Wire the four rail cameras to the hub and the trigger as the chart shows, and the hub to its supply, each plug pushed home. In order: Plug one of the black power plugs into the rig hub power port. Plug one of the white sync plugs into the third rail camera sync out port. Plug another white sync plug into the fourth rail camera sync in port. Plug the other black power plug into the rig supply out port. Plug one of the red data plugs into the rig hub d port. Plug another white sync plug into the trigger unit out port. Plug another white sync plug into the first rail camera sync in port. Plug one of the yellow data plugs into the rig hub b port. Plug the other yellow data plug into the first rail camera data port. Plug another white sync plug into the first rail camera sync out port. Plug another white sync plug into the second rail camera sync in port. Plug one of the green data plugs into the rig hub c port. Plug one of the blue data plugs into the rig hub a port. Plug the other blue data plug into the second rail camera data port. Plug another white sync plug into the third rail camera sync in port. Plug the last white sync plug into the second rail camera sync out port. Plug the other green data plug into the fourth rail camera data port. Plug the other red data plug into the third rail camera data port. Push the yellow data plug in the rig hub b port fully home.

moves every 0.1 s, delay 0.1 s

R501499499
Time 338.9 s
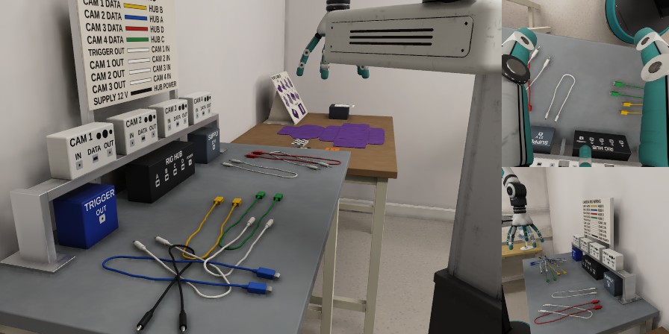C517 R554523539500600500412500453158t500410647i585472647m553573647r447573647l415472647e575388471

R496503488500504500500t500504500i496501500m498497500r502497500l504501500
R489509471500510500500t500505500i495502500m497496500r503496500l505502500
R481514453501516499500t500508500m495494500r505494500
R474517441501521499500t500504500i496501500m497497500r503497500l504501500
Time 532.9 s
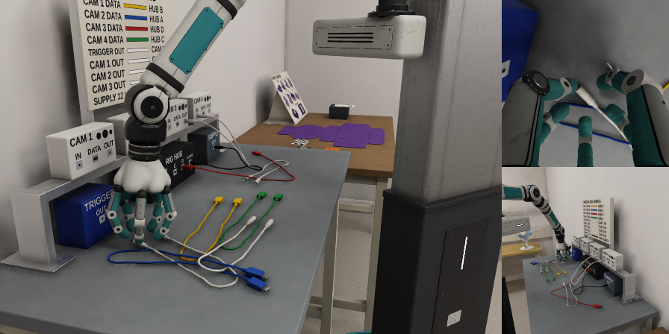C517 R444593446489599495573505432045t500471646i532490647m519527647r483524647l473491647e516459481

R500498501
hold
hold
R500505499500495500500t500502500i498501500m499498500r502498500l502501500
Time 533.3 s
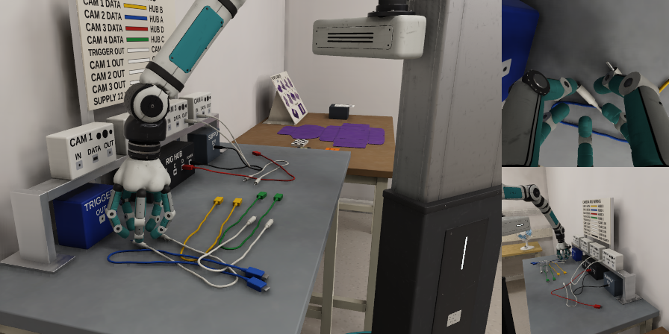C517 R444593446489599496573505432043t500471646i528491647m517524647r483523647l473491647e516459481

R499511498500491500500t500504500i495501500m497496500r503496500l505502500
R500510499500493500500t500504500r503496500
R500505500t500504500i496501500m497497500
R501502501t500501500i498501499m499499499r501498499l502501499
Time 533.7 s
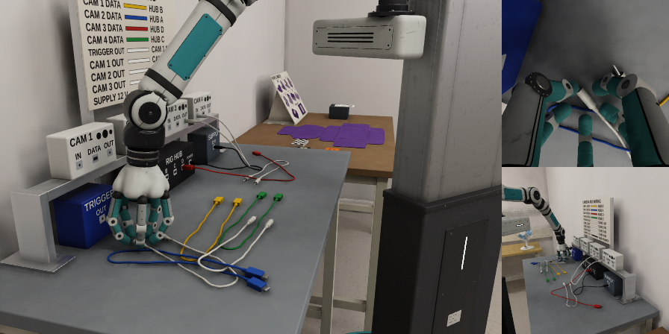C517 R443596445490599495579505438036t500474646i524492647m515521647r485521647l476492647e516463481

R501502502i499501500m499499500r501499500l501500500
R500501502t500501500i499501499r501498499l502501499
R499502502m499499500
Ri499500500
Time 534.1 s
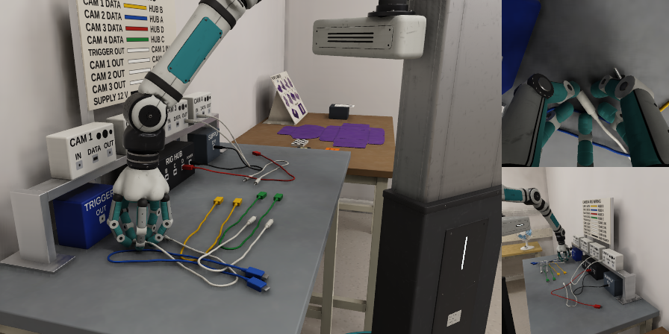C517 R443598445490599495579505439032t500476646i523493646m514519646r486519647l478493646e516464481

R500500501
hold
Ri499500500
Rr501499500
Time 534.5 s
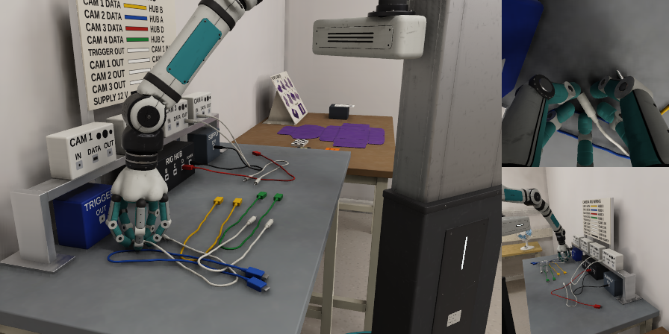C517 R442598445490599495579505439030t500477646i522493646m513518646r487518646l479493646e515465481

hold
hold
R501499501t500501499i498501499m499498499r501499499l502500499
Rt500502499i497501499m498497499r502498499l504501499
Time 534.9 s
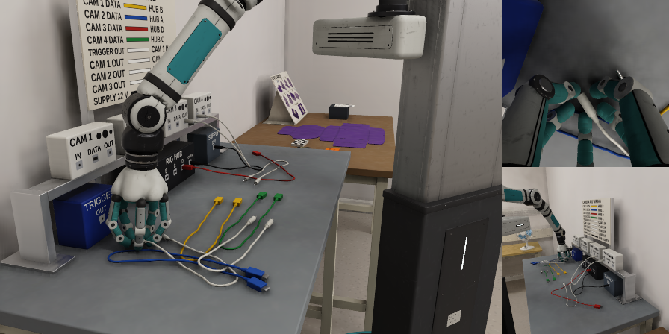C517 R442598445490599495579505439029t500477646i521493646m513518646r487517646l479493646e515465481

hold
Ri498501499r502498499
hold
Rt500501500m499498499
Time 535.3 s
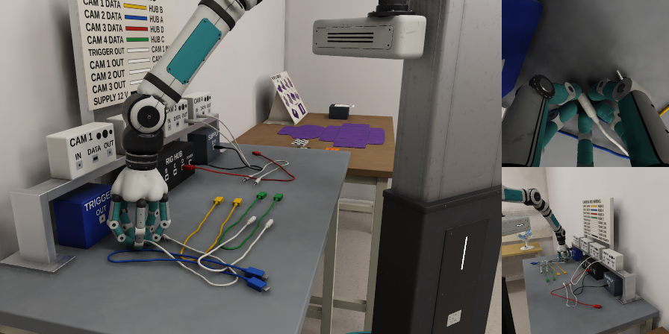C517 R442598445490599495579505439026t500478645i519494645m512517646r488516645l483494645e515465481

Ri499500500
hold
Rr502498499
Rt500501500l501500500
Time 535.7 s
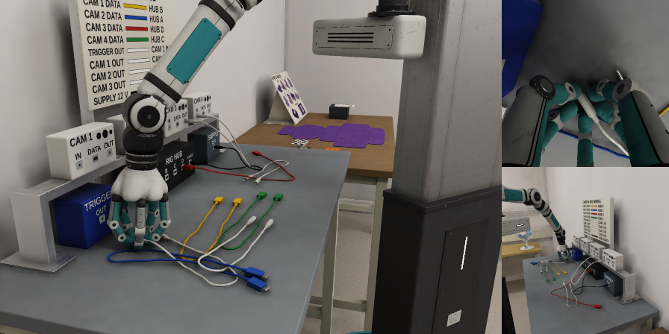C517 R442598445490599495579505439025t500478646i518494645m512516645r488516645l483494645e515465481

hold
hold
R501499501501500502500
R502498501503501505500r501500500l499500500
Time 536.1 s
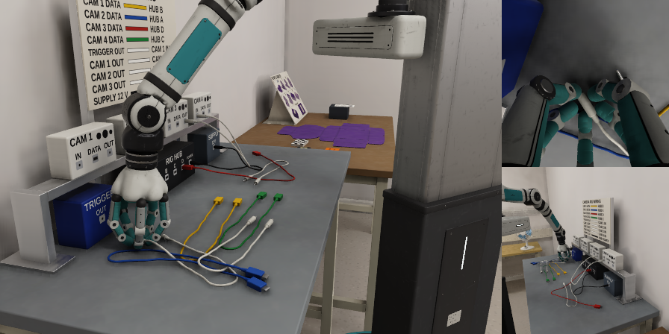C517 R442598445489599495579505439025t500479646i517494645m512516645r489515645l484495645e515465481

R502498500506501508500i501500501m499500500
R503497499509502511500r500501501l498500501
R504497498510502513500i501500501
R504497498510502513500t500499500i501500500m499500500
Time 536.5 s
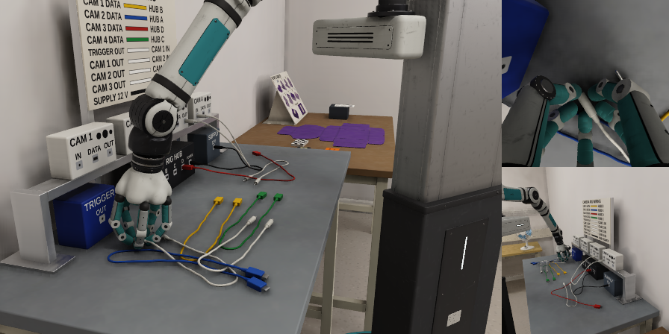C517 R442598446479598503576519438025t500479646i518494646m513516646r488516646l483495645e517462477

R503497498510501513500
R503497499510501513500l499499500
R503498499510502514500
R504499499511502514500
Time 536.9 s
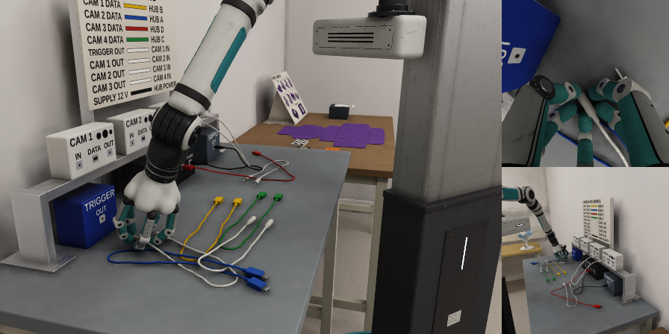C517 R443596445461590518570541441026t500478646i519494646m512516646r488516646l482494646e522461470

R504499499511502514500
R504499499509502513500
R502499500506501508500
hold
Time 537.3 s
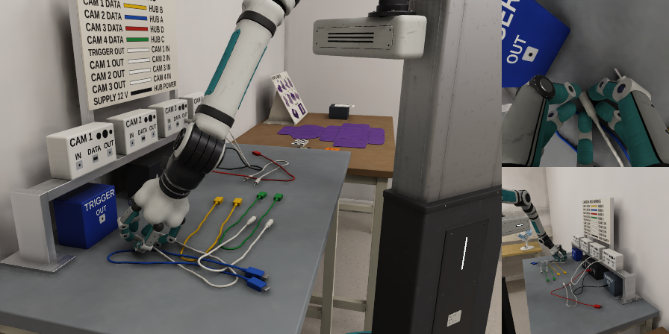C517 R444596444445578532558562447026t500478646i519494646m512516646r488516646l481494646e526466464

Rm500501500
R501499501
hold
hold
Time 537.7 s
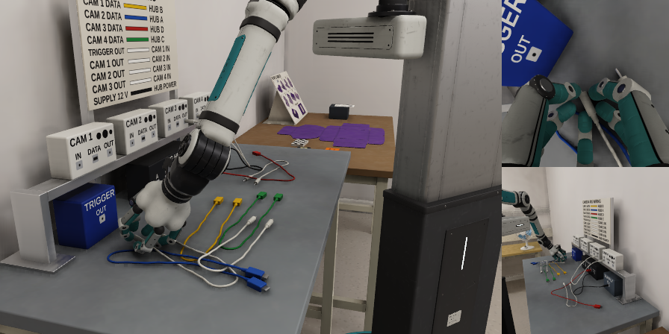C517 R444596444444575534556565449026t500478646i519494646m513517646r488516646l481494646e527467463

hold
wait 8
R502499501t500503499i497501498m497497498r503497498l504502498
R503498500t500504499i495501498m496495498r504495497l505502498
R503496499501500500500t500505498i494502497m495494497r504494496l506502497
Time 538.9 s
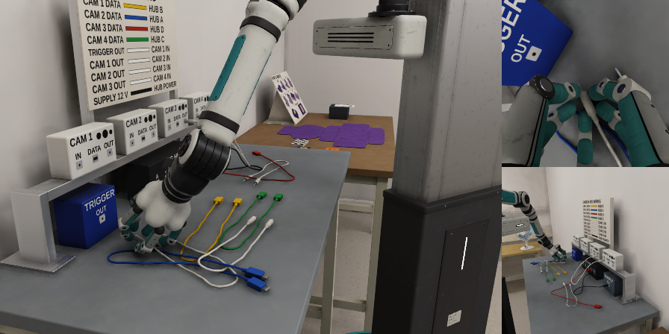C517 R444596444444575534556565449026t500478646i519494645m513516646r488516646l482494645e527467463

R502494499502500499500r504496497l505501498
R501491499503500498500t500503499i496501499m495496498r504497498l504501499
R500489500503500497500
R499488500504500496500m496498498
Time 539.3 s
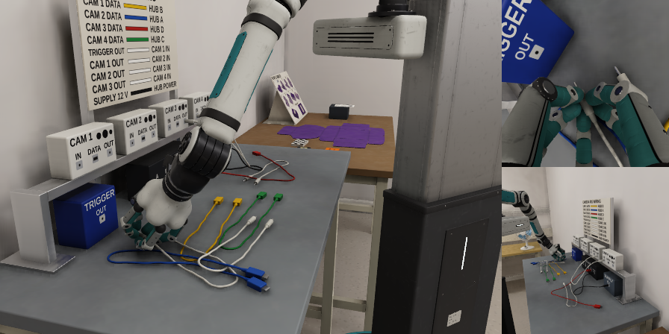C517 R445594443445575536557565450017t500483644i513496643m511512644r489511644l488496643e528466462

R500489501504500496500
R501493501
R501497501
hold
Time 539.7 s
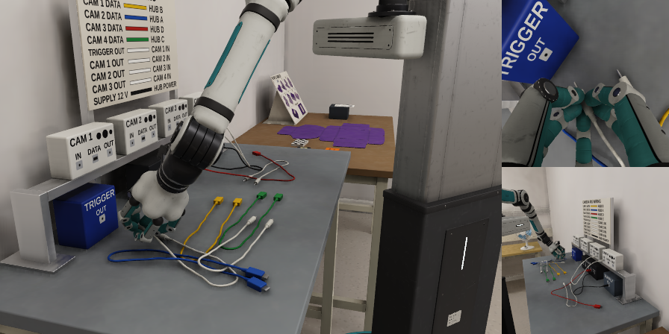C517 R445590443448576539560565454016t500484644i511496643m511511644r489511644l489496643e528465462

hold
hold
hold
R500499502
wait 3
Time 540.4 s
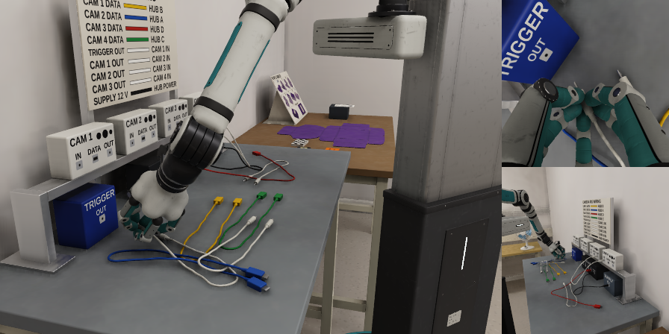C517 R444590443448576539560565454016t500484644i511496643m511511644r489511644l489496643e528465462

R498496505498492503500t500503498i496502497m494495496r507495496l504502497
R494494509495484505500t500504498i495502497m493494495r507494495l505502496
R491494512493482504500r507494495
R489497513493483503500t500502499l504502498
